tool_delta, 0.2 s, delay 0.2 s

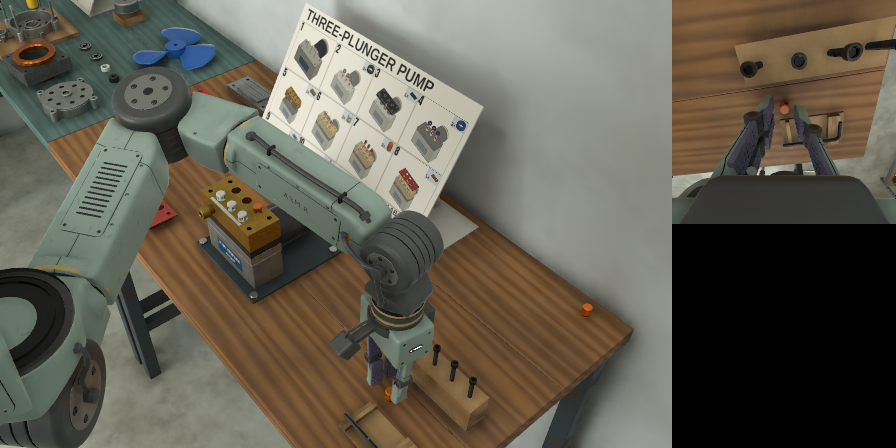R 66 783 524, 0 100 0, 49 0 -87, 26. Base. Camera 826, -1 69 72, 100 1 0

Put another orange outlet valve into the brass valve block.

R500500512500500500500 B500500500
